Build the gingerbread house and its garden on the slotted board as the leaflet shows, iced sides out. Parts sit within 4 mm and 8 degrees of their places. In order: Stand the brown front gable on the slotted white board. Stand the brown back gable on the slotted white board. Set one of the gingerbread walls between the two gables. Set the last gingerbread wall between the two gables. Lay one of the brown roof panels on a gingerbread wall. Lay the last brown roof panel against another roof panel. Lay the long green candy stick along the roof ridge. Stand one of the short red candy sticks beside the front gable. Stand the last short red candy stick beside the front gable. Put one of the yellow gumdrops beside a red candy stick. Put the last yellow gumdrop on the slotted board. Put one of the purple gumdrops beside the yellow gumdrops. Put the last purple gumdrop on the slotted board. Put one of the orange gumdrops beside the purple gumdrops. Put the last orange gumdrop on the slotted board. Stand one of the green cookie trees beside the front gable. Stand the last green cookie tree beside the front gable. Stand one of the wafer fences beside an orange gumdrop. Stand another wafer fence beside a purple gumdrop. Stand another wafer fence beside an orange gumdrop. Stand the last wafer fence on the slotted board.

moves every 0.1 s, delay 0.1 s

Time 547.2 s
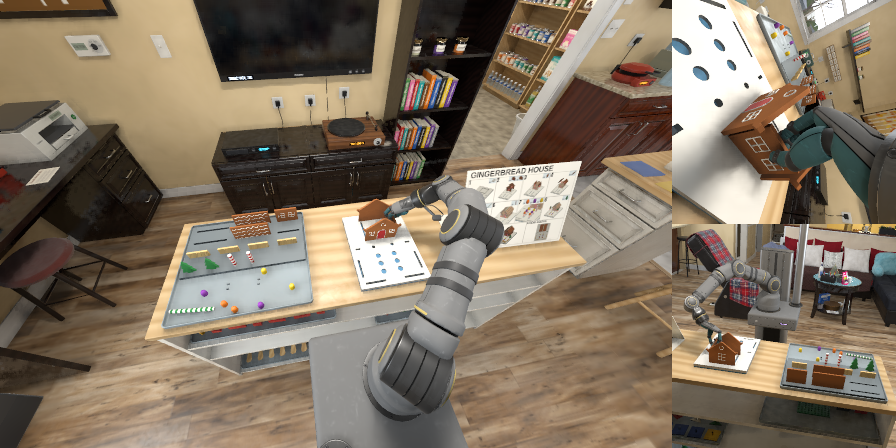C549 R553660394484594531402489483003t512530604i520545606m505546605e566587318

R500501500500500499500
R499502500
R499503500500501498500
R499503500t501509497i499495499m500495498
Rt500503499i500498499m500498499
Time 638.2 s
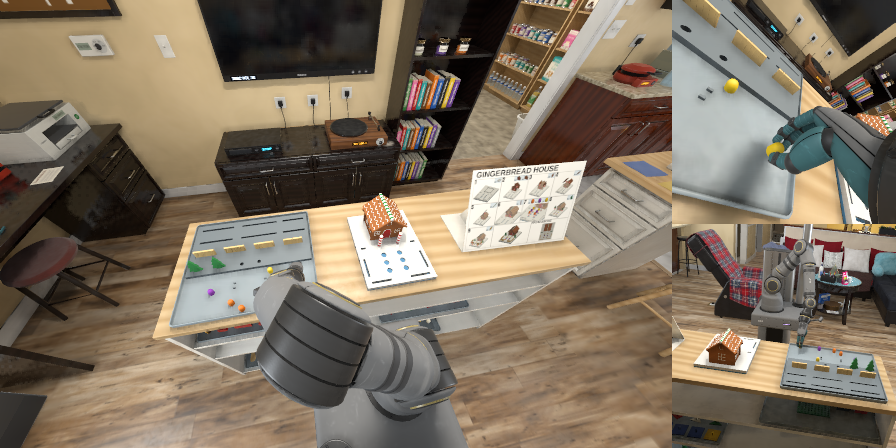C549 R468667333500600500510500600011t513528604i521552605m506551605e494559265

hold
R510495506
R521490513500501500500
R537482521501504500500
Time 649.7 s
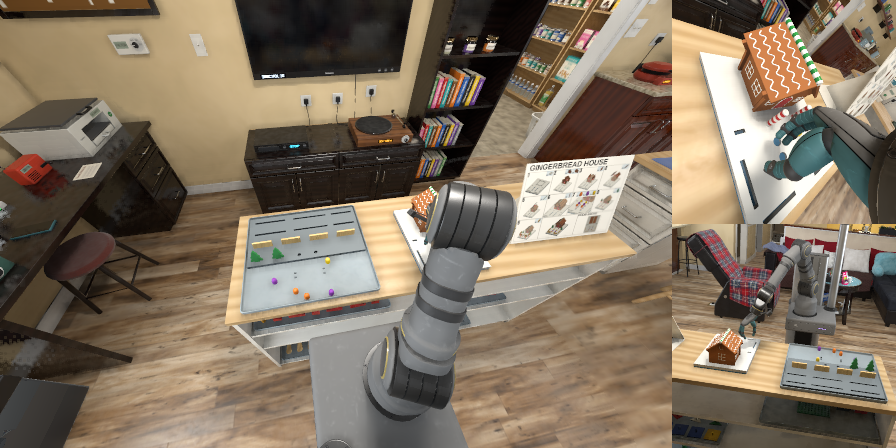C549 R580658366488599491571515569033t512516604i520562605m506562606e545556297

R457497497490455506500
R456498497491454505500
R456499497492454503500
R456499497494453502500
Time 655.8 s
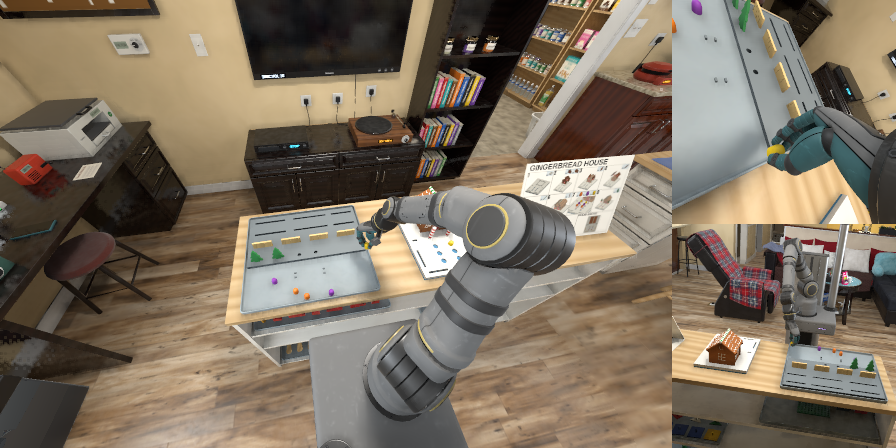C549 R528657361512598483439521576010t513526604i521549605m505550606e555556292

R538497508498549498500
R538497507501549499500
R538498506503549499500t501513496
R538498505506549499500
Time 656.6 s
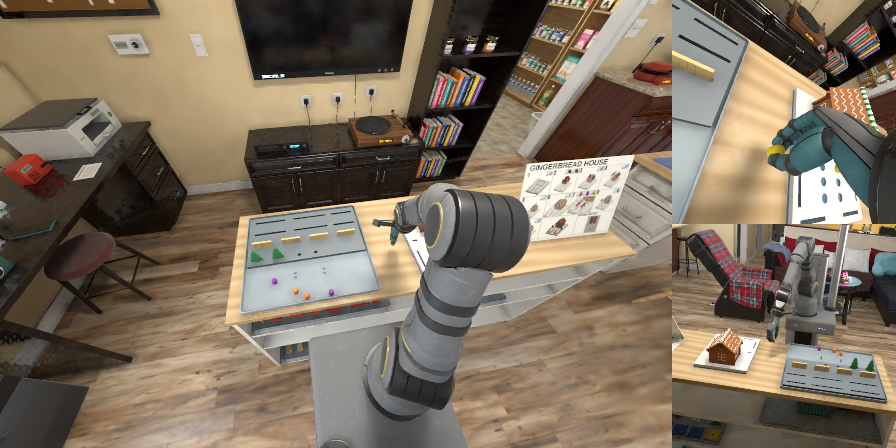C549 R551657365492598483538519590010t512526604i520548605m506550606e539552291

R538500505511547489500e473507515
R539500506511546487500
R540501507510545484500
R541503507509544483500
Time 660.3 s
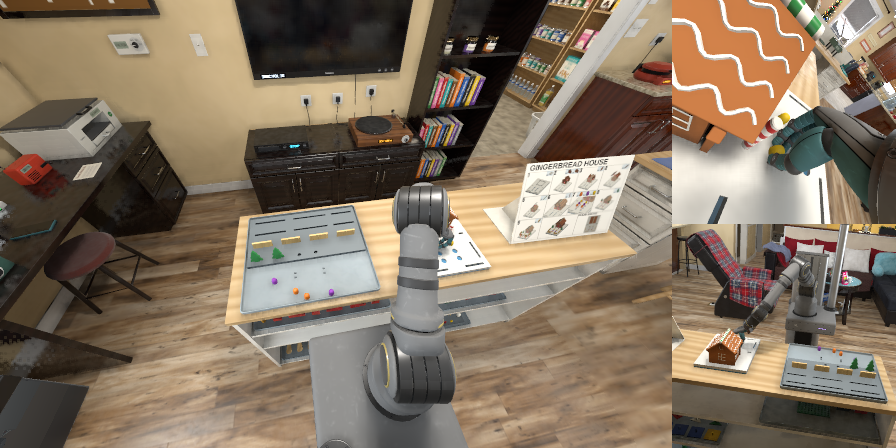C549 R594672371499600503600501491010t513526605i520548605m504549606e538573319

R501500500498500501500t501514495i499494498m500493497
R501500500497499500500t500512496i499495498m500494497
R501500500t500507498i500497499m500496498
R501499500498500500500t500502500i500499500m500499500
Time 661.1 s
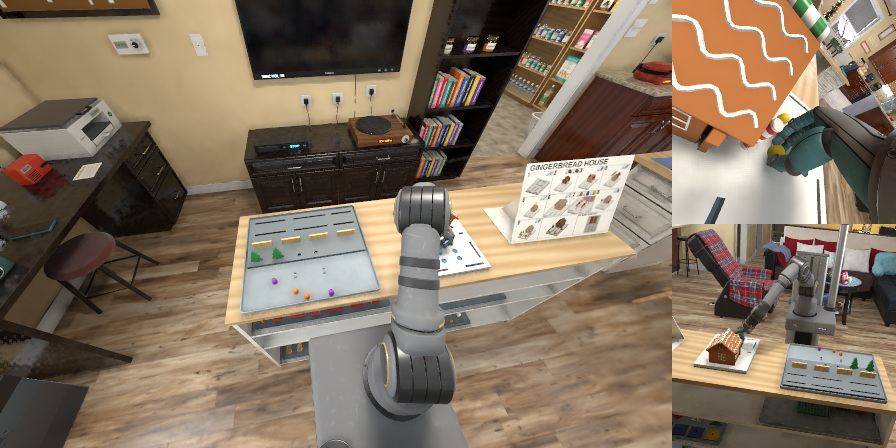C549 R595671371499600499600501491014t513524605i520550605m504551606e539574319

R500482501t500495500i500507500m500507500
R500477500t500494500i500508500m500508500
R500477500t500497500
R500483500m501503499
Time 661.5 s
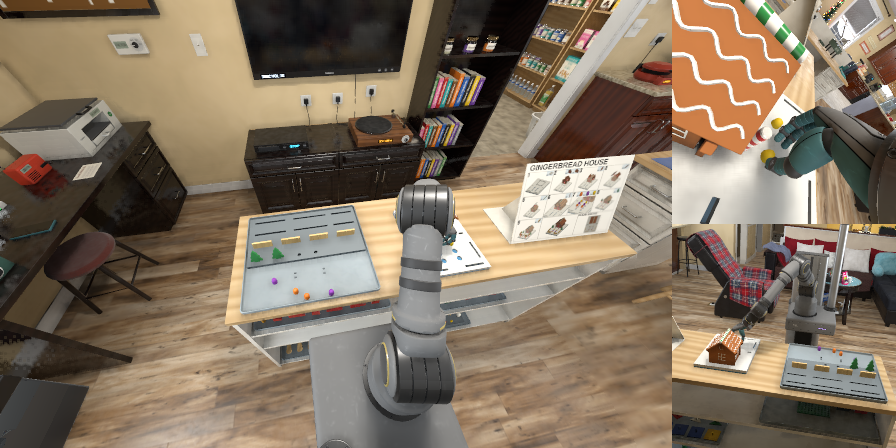C549 R595666371499600500600501491026t513519605i520557605m504558606e539571317

hold
hold
hold
hold
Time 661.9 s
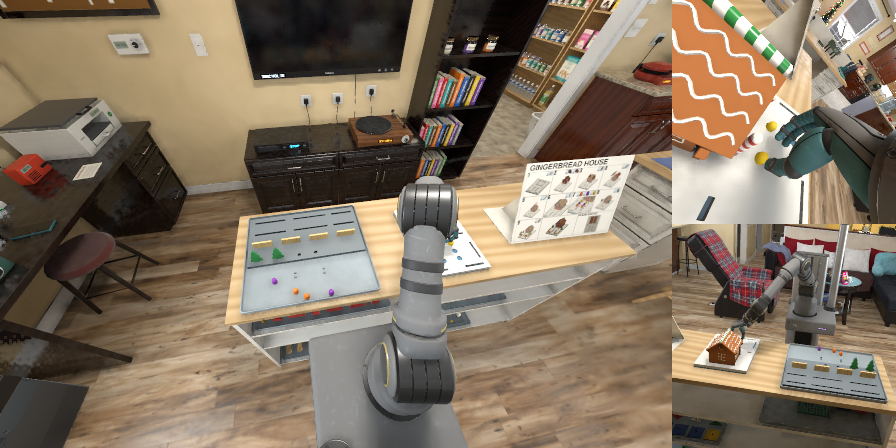C549 R595663371499600500600501491028t513519605i520559605m505560605e539569315

hold
R490496497t500497500i500503500m500503500
R478493494500499500500e493489490
R461489491499496500500
R447488488497491500500
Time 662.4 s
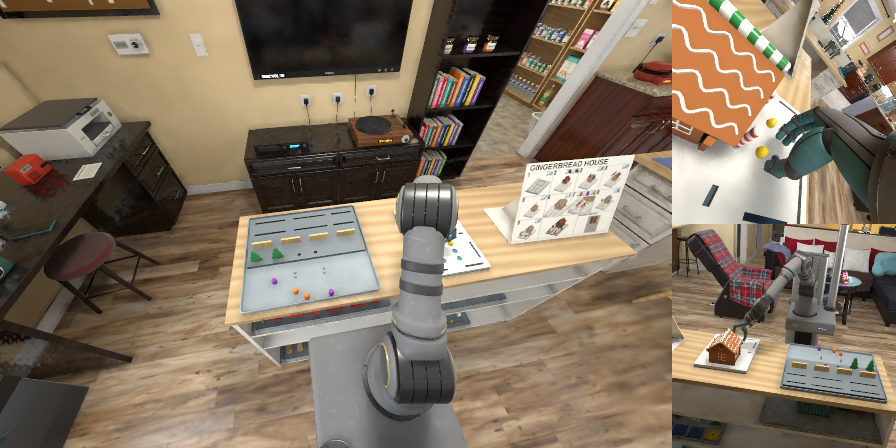C549 R591662370499600500600501492032t512517605i520561605m505562605e538568314

R435489486494486500500
R429491484490482500500
R427494483487478499500
R427496484484476498500
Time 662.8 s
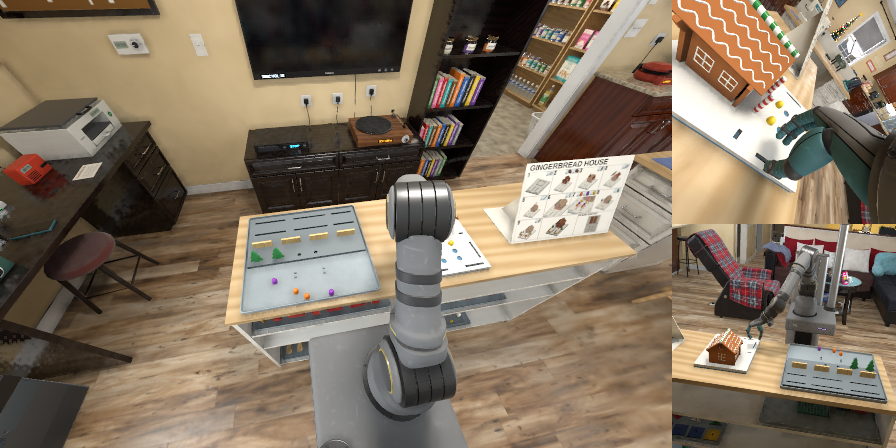C549 R571658366500600493600501507033t512517605i520562605m505562605e531561307

R428498484484474496500
R429499484484473496500
R429499484486472495500
R428499483488471495500
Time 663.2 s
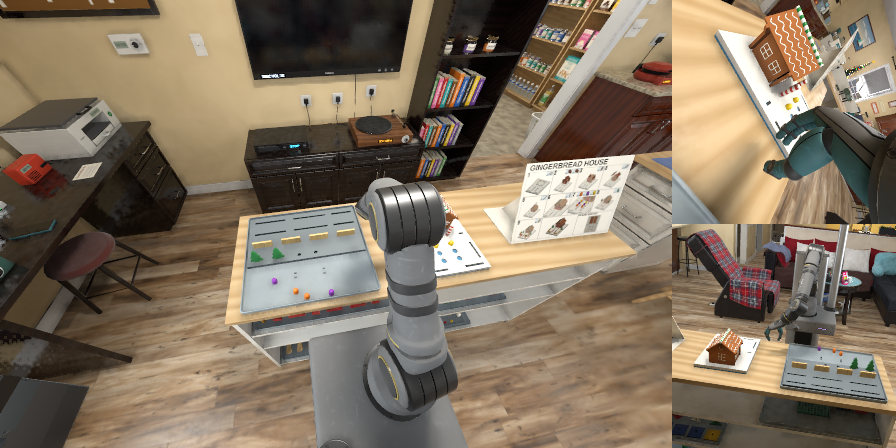C549 R548658360508597477594500535033t512517605i520562605m505562605e525559302

R428500483492470496500
R428501482495470497500
R429501482499470500500
R430501481502470503500
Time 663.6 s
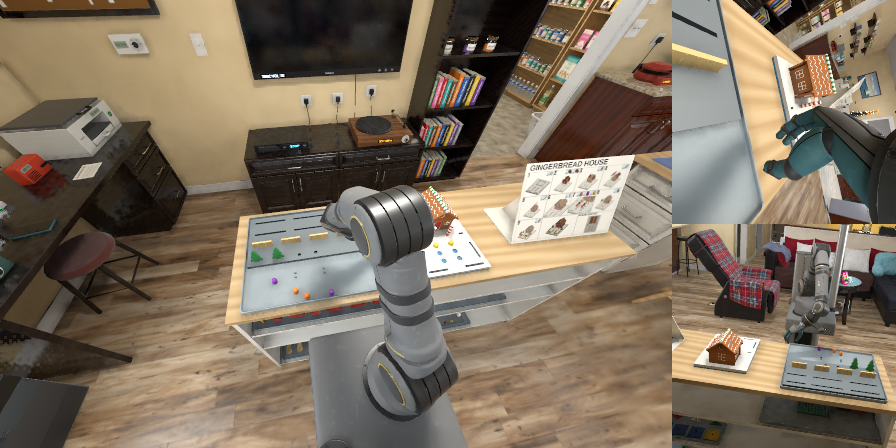C549 R526657355521594474578500563033t512517605i520562605m505562605e519557297

R431500481505470507500
R431499480507471509500
R431499480508471512500
R431500480507473514500
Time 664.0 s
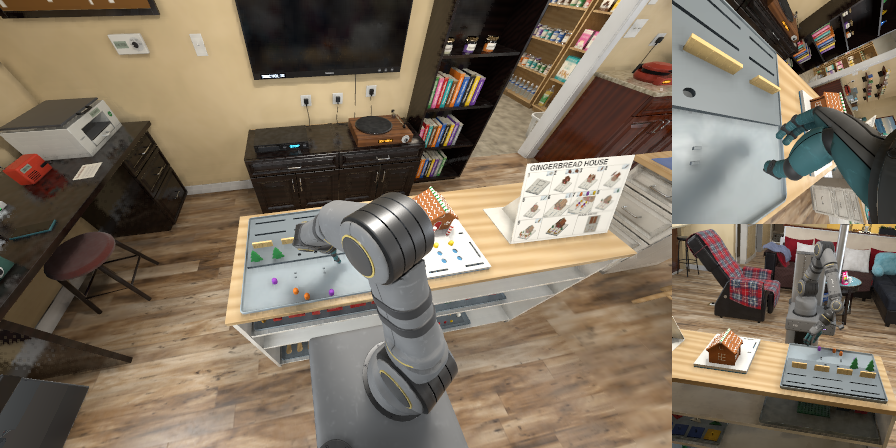C549 R501658348521597488550500587033t512517605i520562605m505562605e515554288

R431502481506474516500
R430503481505475516500
R427505481504477514500
R425508481502480511500
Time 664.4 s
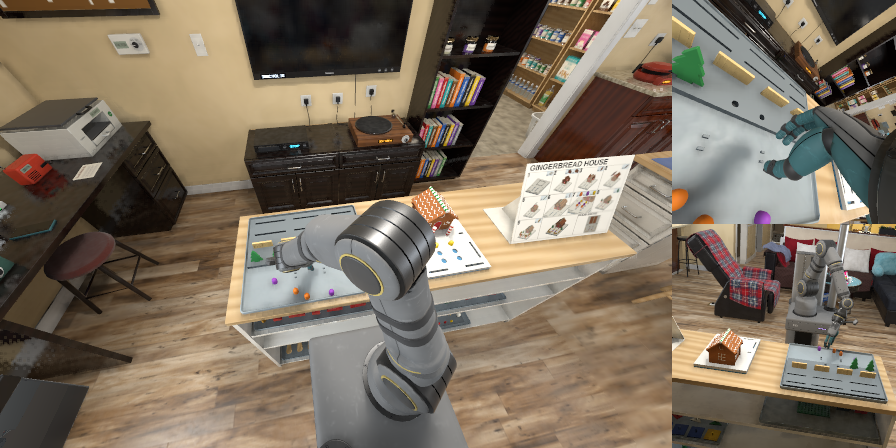C549 R481658343508600498527500596033t512517605i520562605m505562605e514554285

R427512482501485508500
R432515484500490505500
R446515487e471519512
R460513490
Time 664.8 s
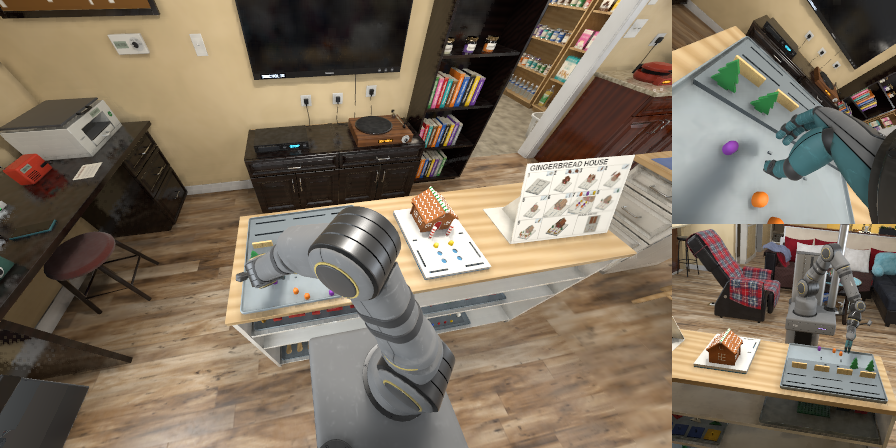C549 R455663337500600500510500599033t512517605i520562605m505563605e504559287

R476509494
hold
hold
hold
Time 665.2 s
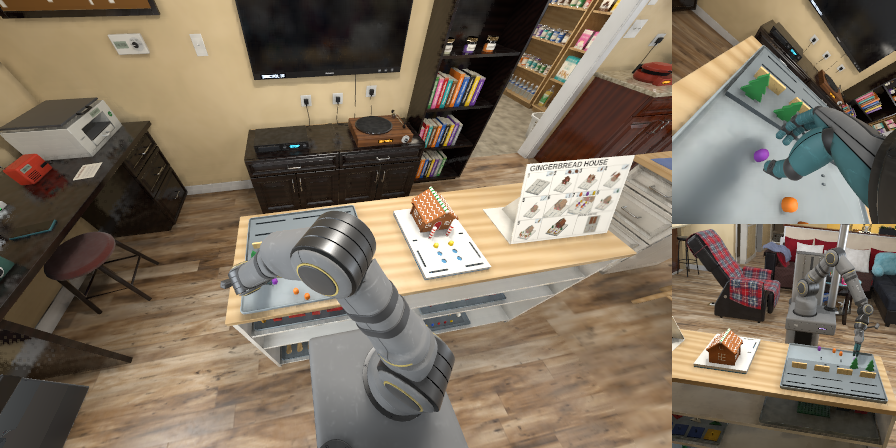C549 R449665335500600500510500600033t512517605i520562605m505562605e501562289

hold
hold
hold
R502499502
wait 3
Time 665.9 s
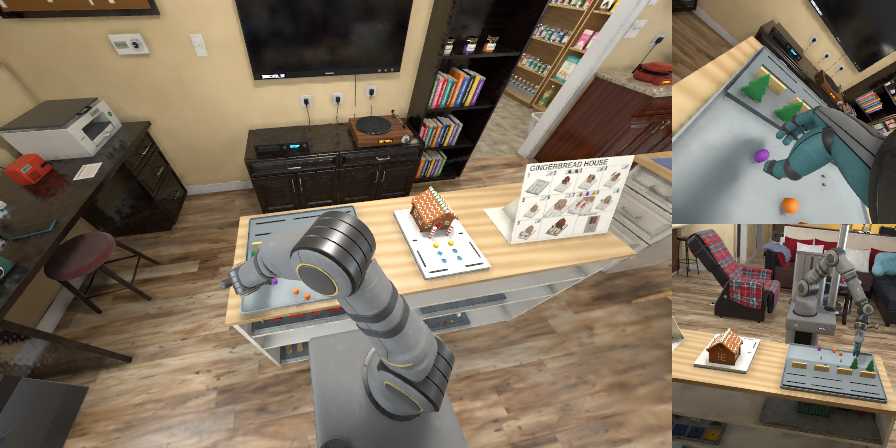C549 R449665336500600500510500600033t512517605i520562605m505563605e501562289

hold
R501510501501499500500
R501520502t500504500i500497500m500498500
R501526502t500507500i500495500m500495500
R501525502i500495500
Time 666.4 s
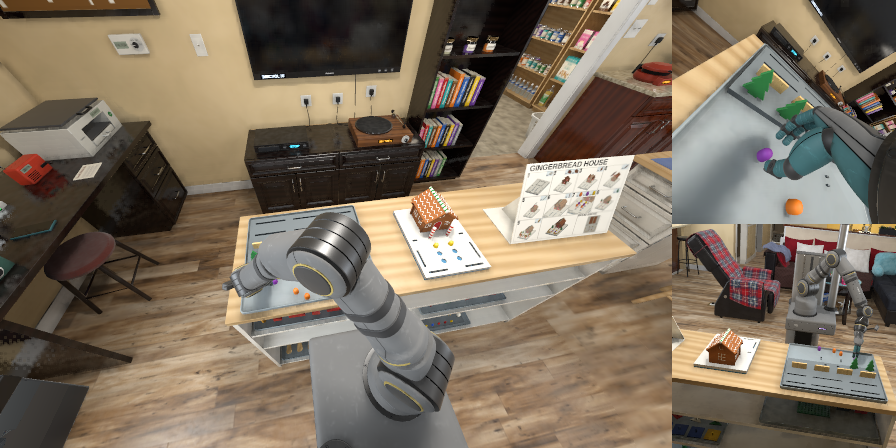C549 R450668340500600500510500599030t513518605i520560605m505561605e499562292

R501517501t500506500i500495500m500495500
Rt500505500i500495500m500495500
Rt500504500i500495500m500495500
Rt500505500i500494500m500495500
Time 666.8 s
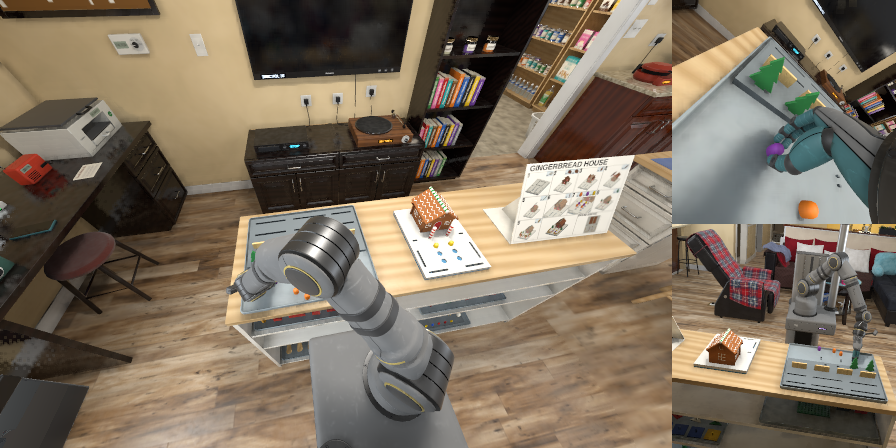C549 R450674336500600501509499600016t513526605i520554606m505555605e496566291

Rt500505500i500496500m500495500
Rt500500499i500500499m500495500
R500498501t501505498i500496498m500499499
R500495501t501511496i499494498m500498498
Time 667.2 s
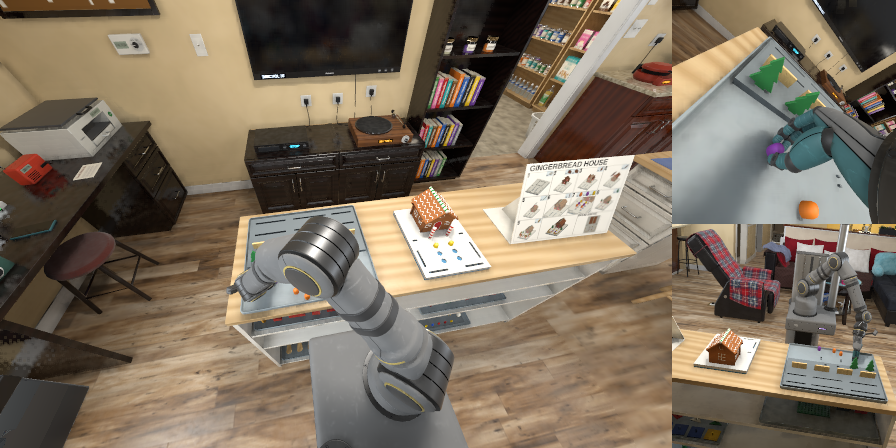C549 R450674340500600501510499599013t512526605i520552605m506551606e496566294

R500490501t501513497i499494499m500498498
R501486501t501511497m500497499
R501484501i499493498m499496498
R501485501
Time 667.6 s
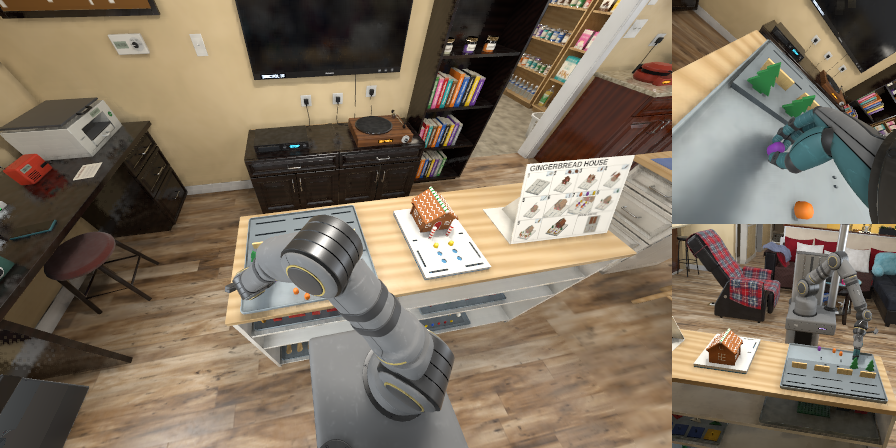C549 R449671337500600501509499600011t512529604i521552606m505552605e498565290

R501489501m500495498
Rt501510497
hold
R501499500t502511497i498492498
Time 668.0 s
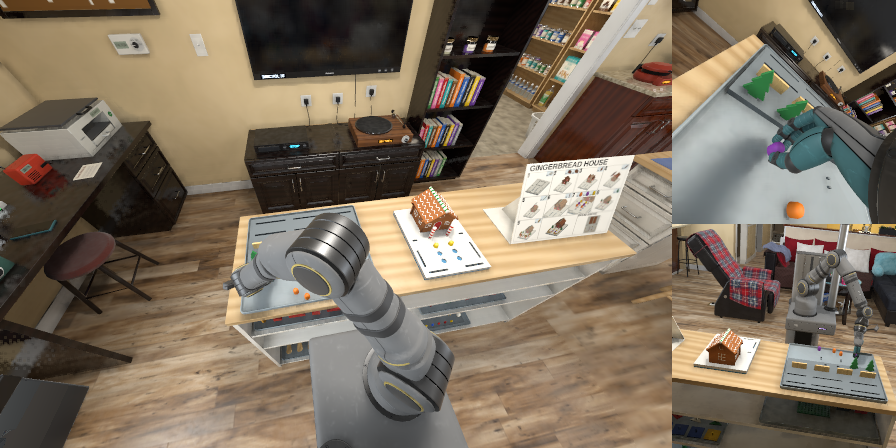C549 R449668337500600501509499600010t512529604i521551606m505551605e499563290

hold
Rt502512496
R502499501i498492497
R511496502
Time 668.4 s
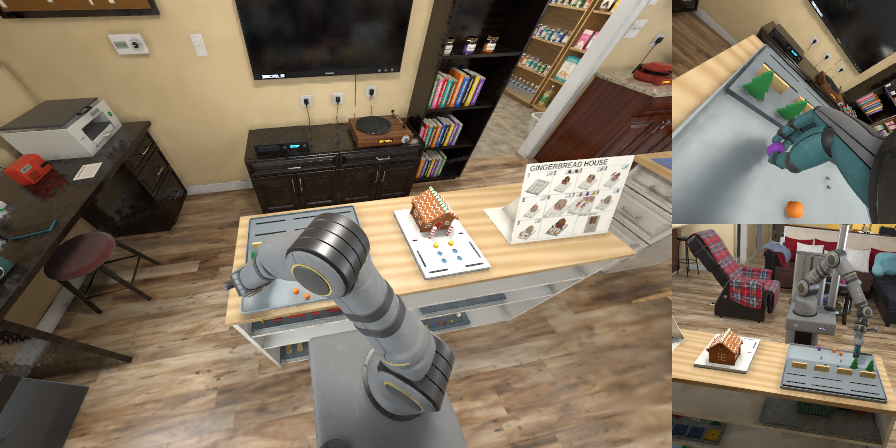C549 R449668337500600501509499600010t513529605i521551606m506551605e499563289

R522491504t502513496
R539484507502504500500
R553479509504508500500i498491497m499495498
R563476510508514499500
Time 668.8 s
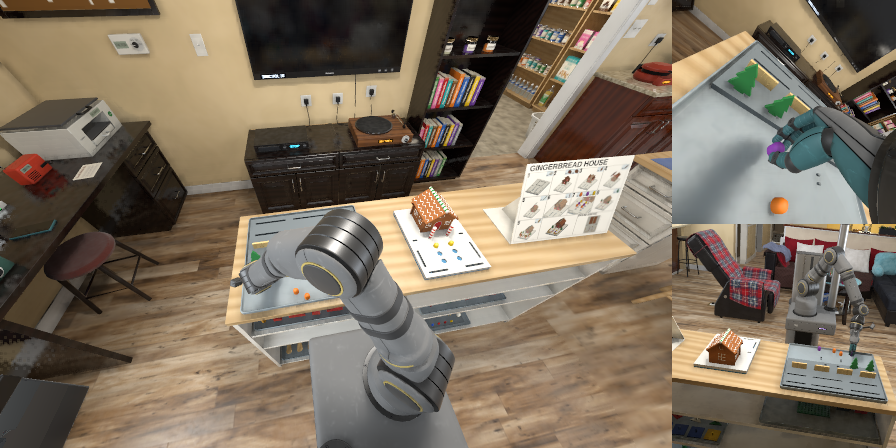C549 R457665338500600502511498599010t513529604i521551606m506551605e503560288

R569475510511518498500
R572478511515521496500
R571482511517523495500
R570487511518525493500
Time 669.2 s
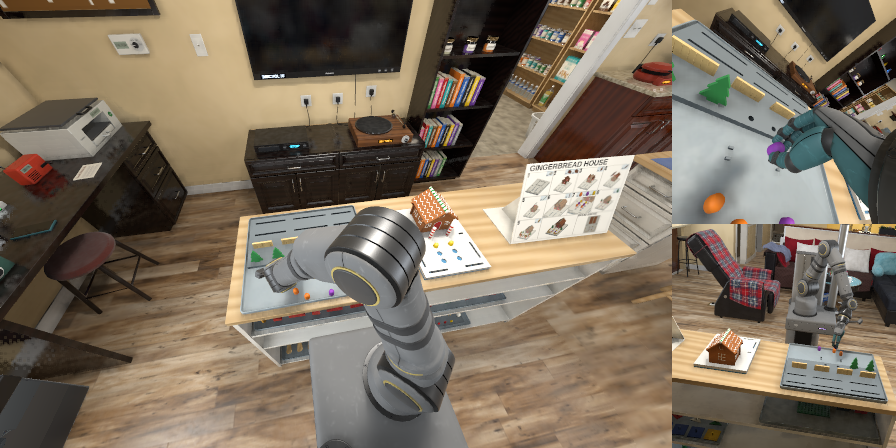C549 R479657345503599514530486594010t513529604i521551606m505550605e512553286

R568491511518527492500
R568494512517528491500
R569496512515529491500
R570497513512530492500
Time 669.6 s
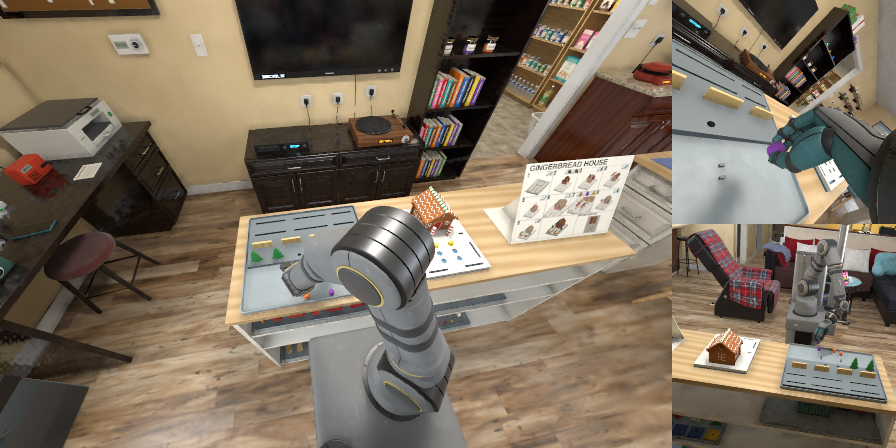C549 R501654348517594529553467578010t513529604i521551606m505550605e514552285

R571498513509531493500
R571499514506531496500
R571500514503531499500
R572501515500531502500
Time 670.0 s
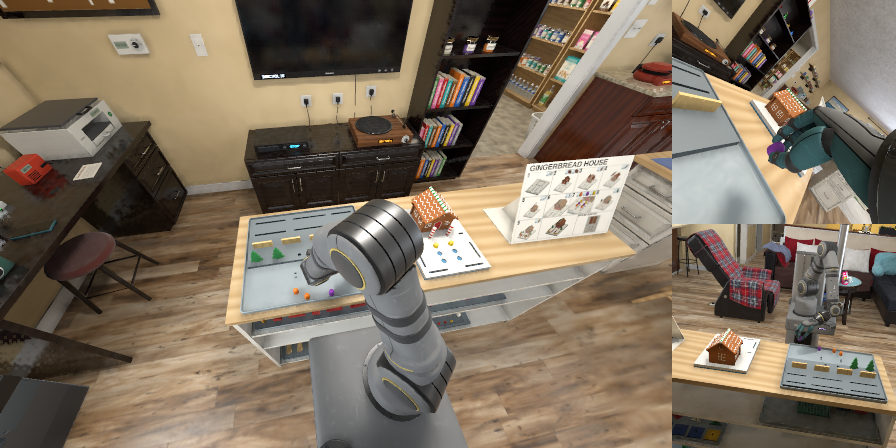C549 R524653352533590529573456553010t513529604i521551606m505550605e512555290

R573501515498530505500
R575501516497529509500
R575501516497528511500
R576502515498526513500
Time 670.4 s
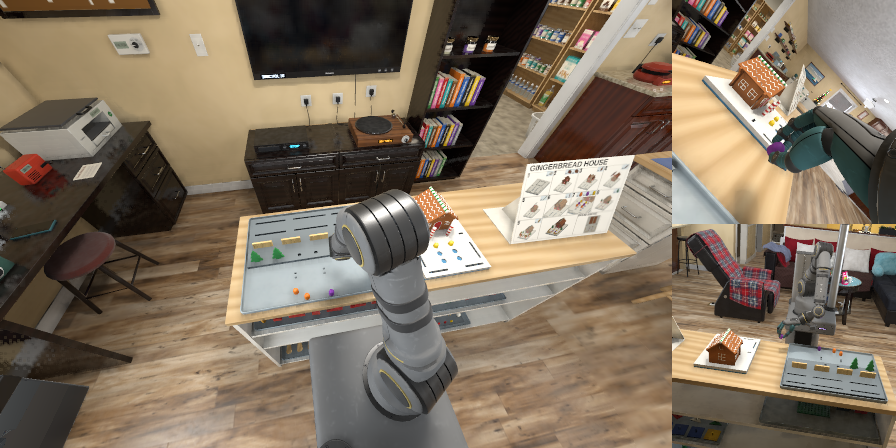C549 R547654357535592516589462527010t513529604i521551606m505550604e516556296

R577504514499525512500
R579508514500523511500
R581512514501520508500
R577516514501515505500
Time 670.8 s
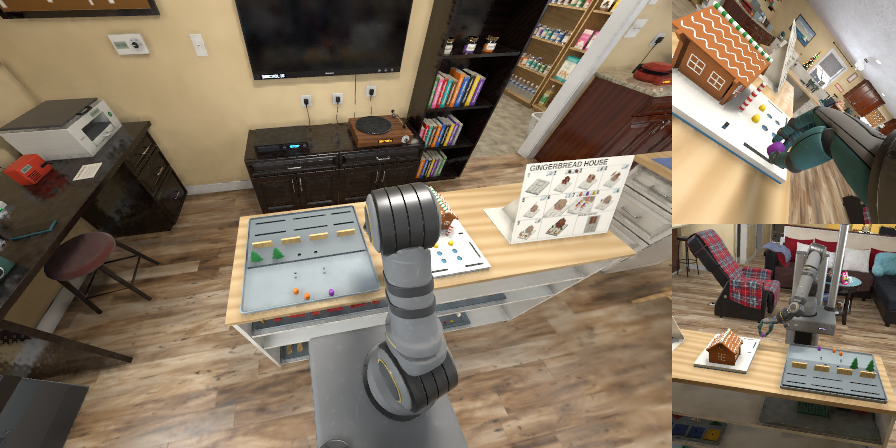C549 R571656361525597506597475501010t513529604i521551606m505550604e523558303

R571519513501509502500
R557517510
R542514507
R525509504
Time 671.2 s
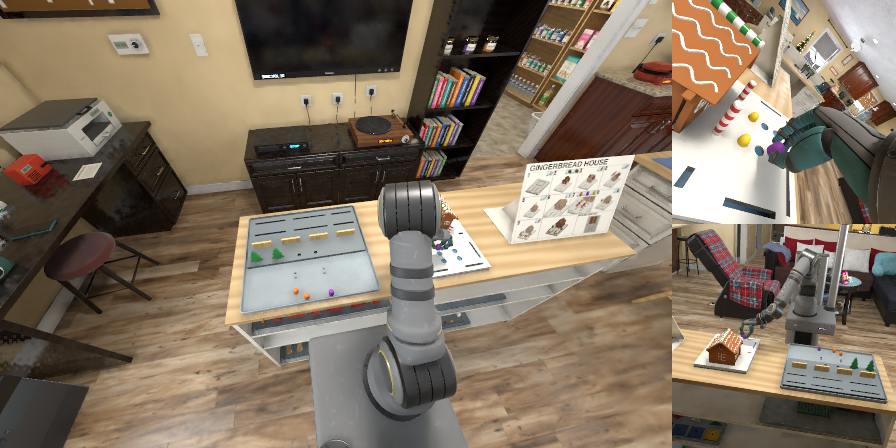C549 R592662364523597504597478491009t513529604i521551606m505550604e530565313

Ri498490497m501496499
hold
hold
hold
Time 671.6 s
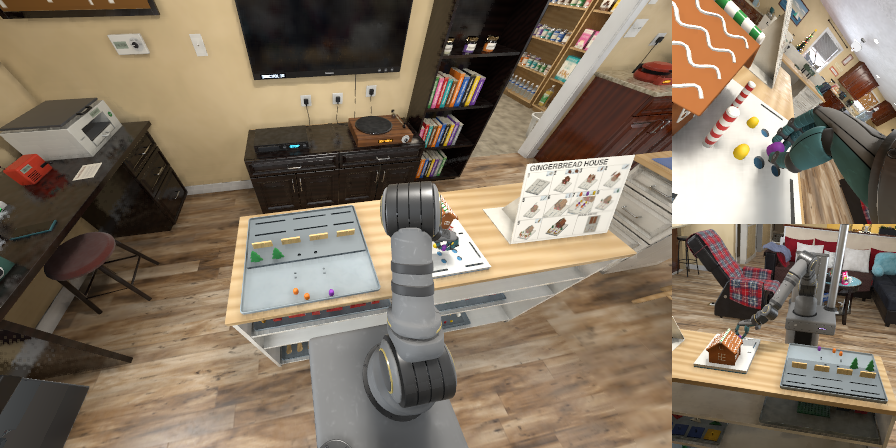C549 R597663365523597504597477491010t513529604i521551606m505550605e532567316

hold
hold
hold
R499500500
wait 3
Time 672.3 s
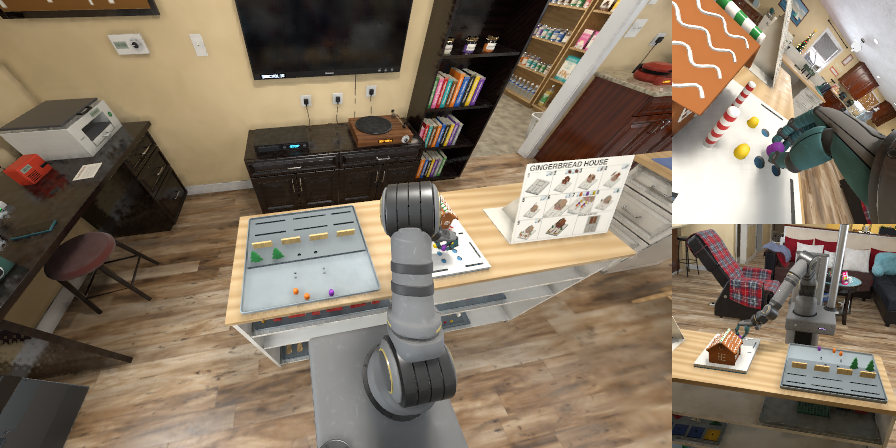C549 R596664365523597504597477491010t513529605i521551606m506550605e532567316

hold
R500505500500501500500
R500510500499501500500
R500514500
R500515499499501500500e502509508
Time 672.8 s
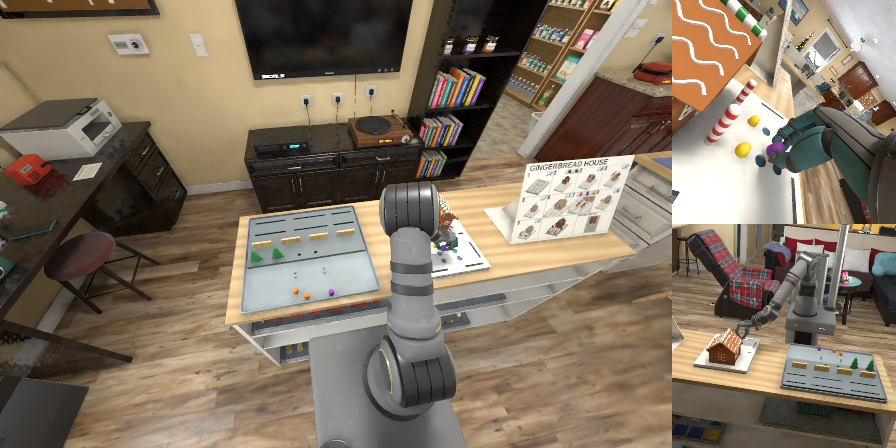C549 R596665365523597504597477490010t513529605i521551606m506550605e532568317

R500514499i497489496e502509507
R500512499e502508506
R499508500
R498504500
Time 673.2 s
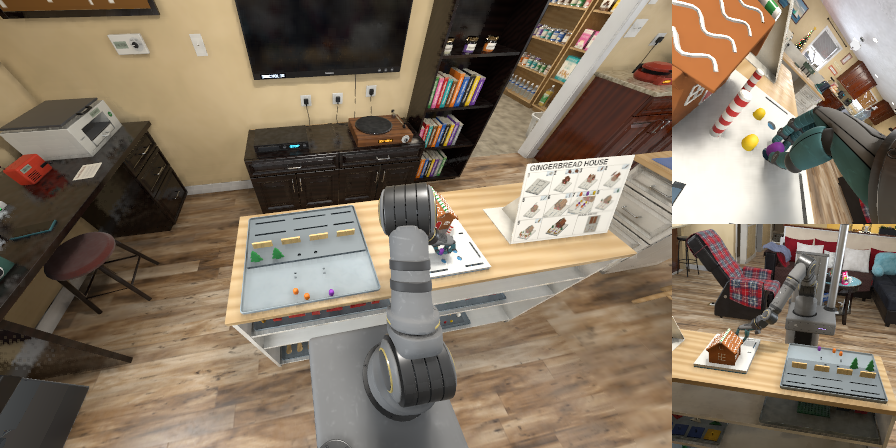C549 R595670362523597503597477491010t513529605i521551606m506550605e531571317

R497502500
R497502500500500501500
R499502500500500507500
R502502500501500515500
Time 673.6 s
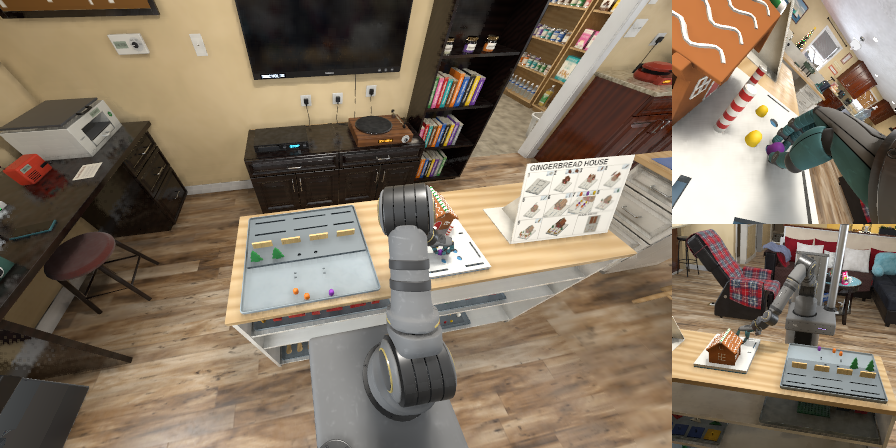C549 R594671362523597503597477491010t513529605i520551606m506550605e531572317

R504502500502500518500
R505501500502500518500
R504501500
R503500500501500507500
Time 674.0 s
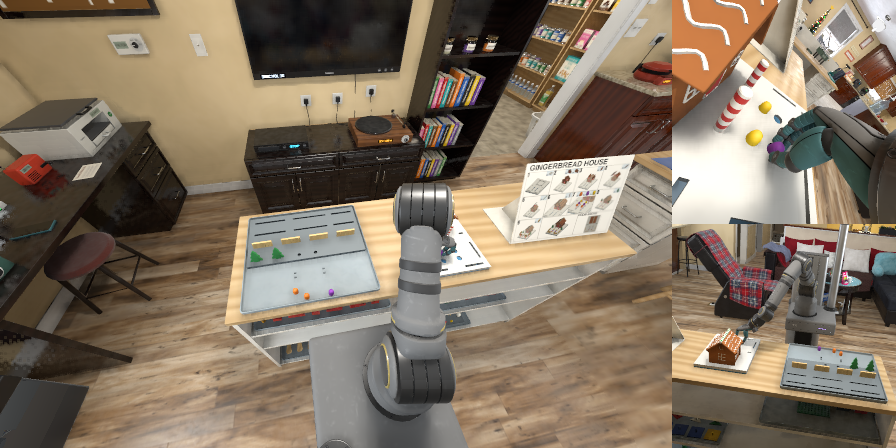C549 R595672362507600504599493490010t513529604i520552606m506551605e538569315

hold
hold
hold
hold
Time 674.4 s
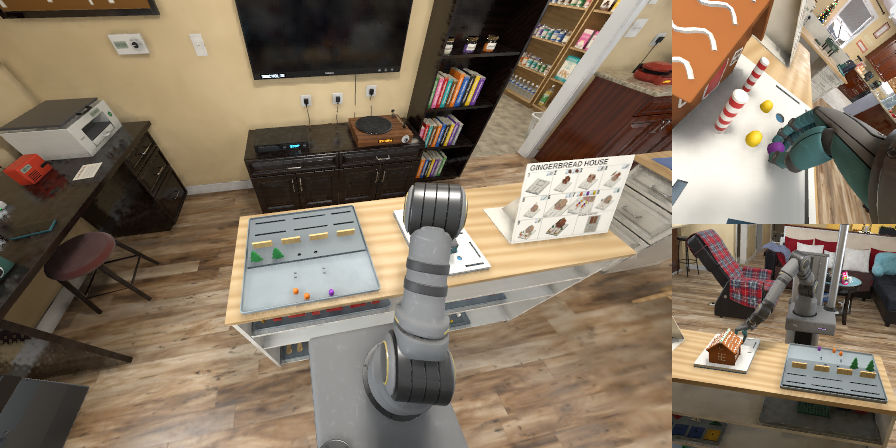C549 R595672362501600505600499490010t513529605i520551606m506551605e541568314

R500500501
R500500501499499499500
hold
R500499501499499498500t501509497i498492497m500497498
Rt500503499i499497499m500499499
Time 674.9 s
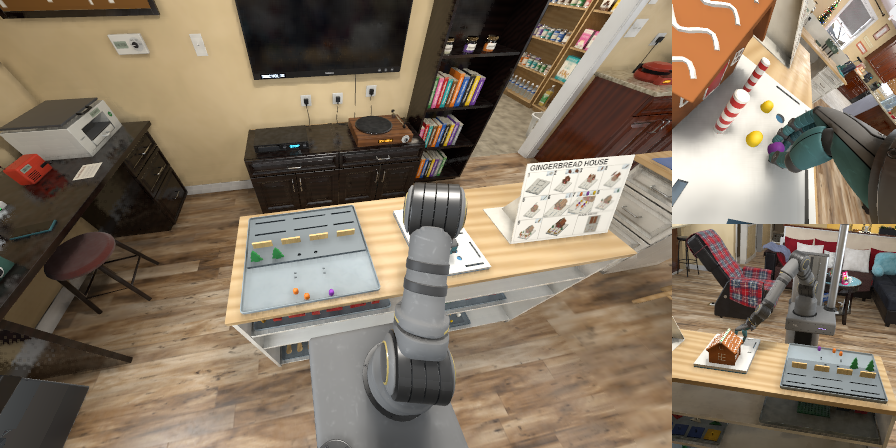C549 R595672363502600504600499491010t513529605i520551606m506551605e541568314

Rt500499500i500501500m500501500
R501498501i500502500m500502500
R501496501t500499500i500502500m500502500
R501489500t500498500i500502500m500503500
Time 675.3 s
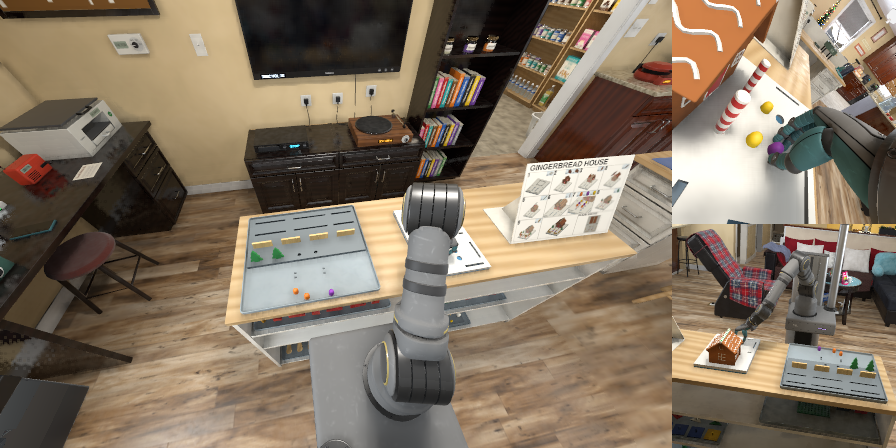C549 R595671363503600504600497491014t512527605i521554606m506552605e540568314

R500482500t500494500i500505500m500506501
R500478500t500493500i500506500m500507501
R500478500i500504499m500504500
R500484500
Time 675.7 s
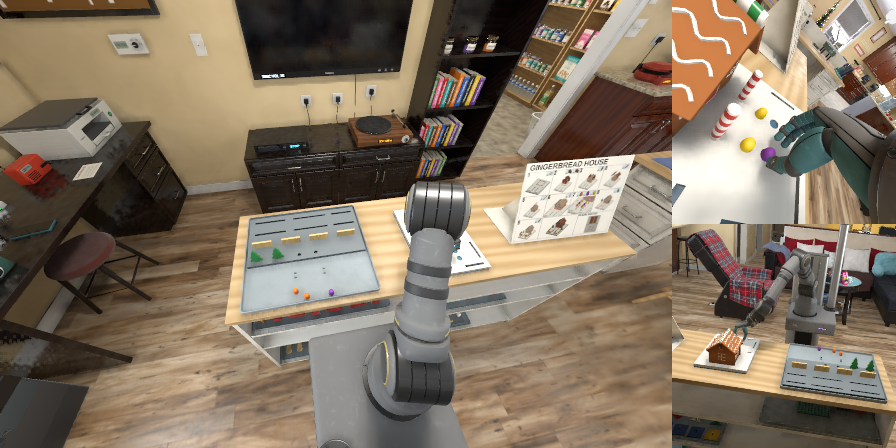C549 R595666363503600504600497491025t512521605i521559606m506558606e540566312

hold
R500496500
hold
hold
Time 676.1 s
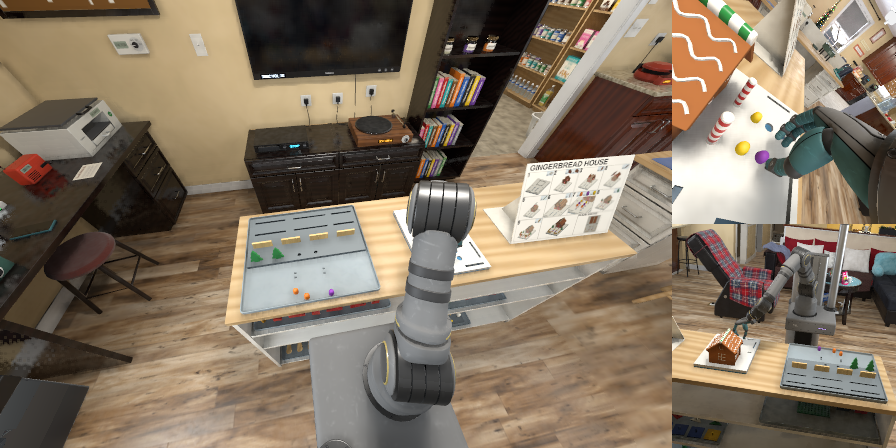C549 R595663363503600504600497491027t512520605i521560605m506559605e540564310

hold
R490496497t501498500i499502500m500503500
R478491492499499500500t501497500i499503500
R461487486496498497500m500503500
R448486481492496494500t500498500i500501500
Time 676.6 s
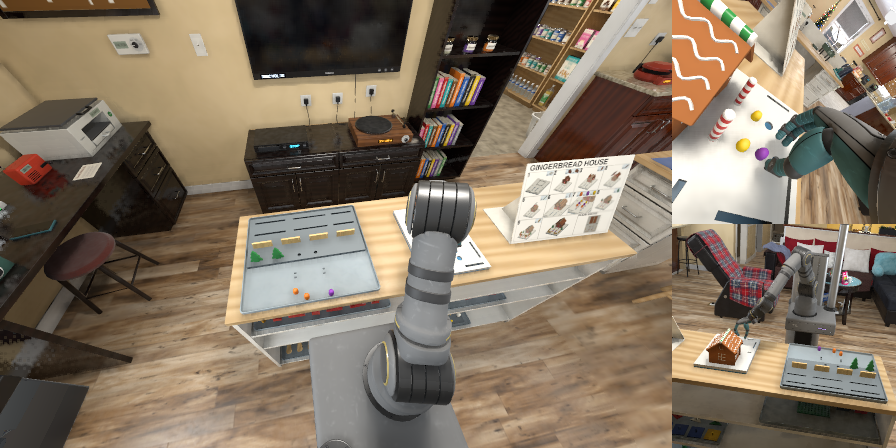C549 R593662362503600504600497491031t513518605i520561605m506561605e539563308

R438488479486494488500
R432491478481493483500e470497494
R429495477478493480500
R427497476479492479500
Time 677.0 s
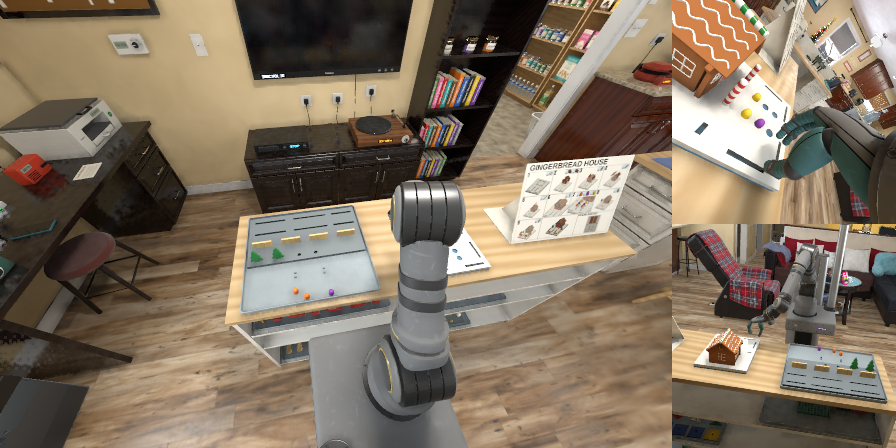C549 R575658355513599493599487498033t513516605i520562605m506562605e531559303

R423499474483490482500
R421499472488488488500
R422500471496485498500
R425500471502483508500
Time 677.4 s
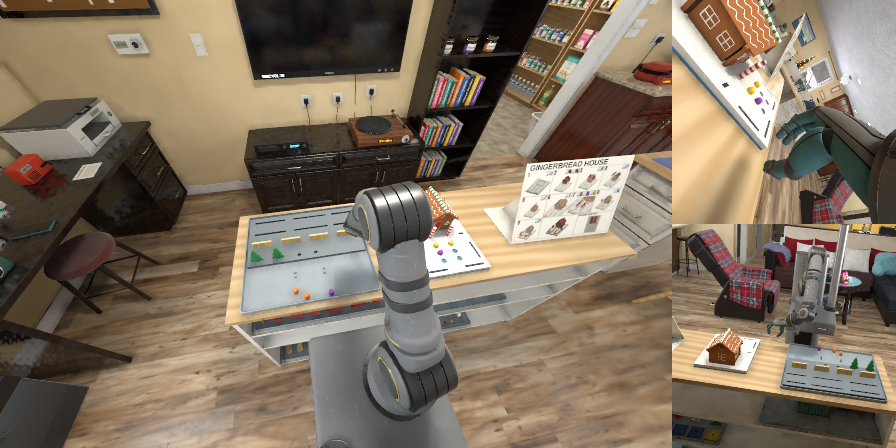C549 R552657347534591477594468512034t513516605i520562605m506562605e520561303

R431501471507482517500
R435501471510482523500
R436503471511484526500
R436506472510486526500
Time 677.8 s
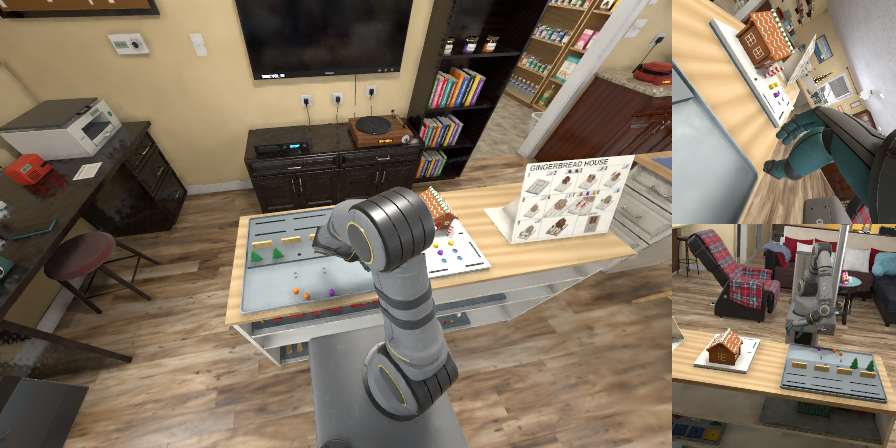C549 R529658338526596488593479529034t513516605i520562605m506562605e518555293

R435511473507490521500
R437515476504493514500
R447516481502496508500
R460514486
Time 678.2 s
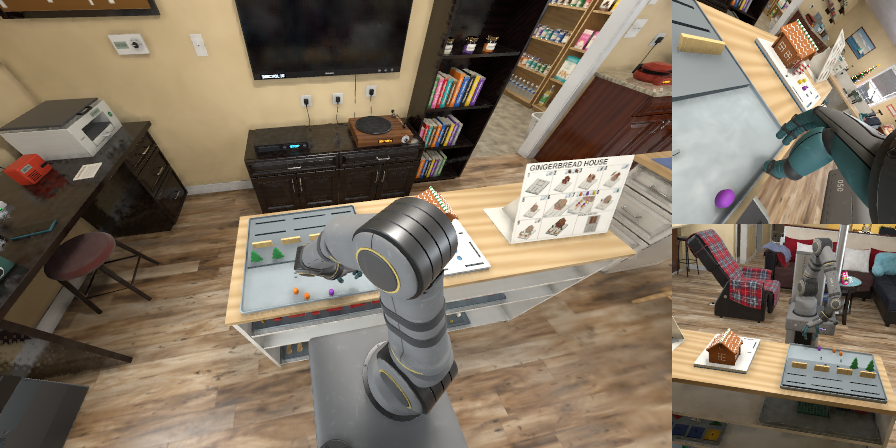C549 R506661330502600500591498541034t513516605i520562605m506562605e517553286

R476509491
hold
hold
R499501500
